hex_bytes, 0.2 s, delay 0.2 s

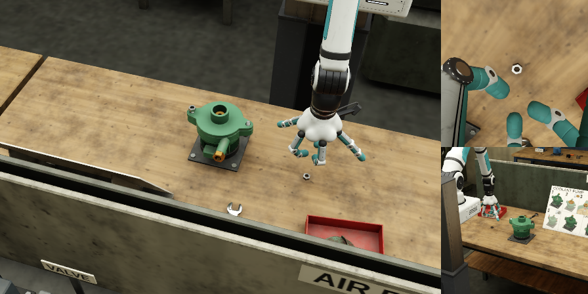R 239 991 825, -1 100 1, -51 0 -86, 29, tips 0 -22 133, 113 -37 129, 13 18 133, -13 18 133, -109 -35 133. Base. Camera 1090, 1 76 65, 100 -1 0

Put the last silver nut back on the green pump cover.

8088018787F280B847D16800800800800800800800800800800800800800800800800800800
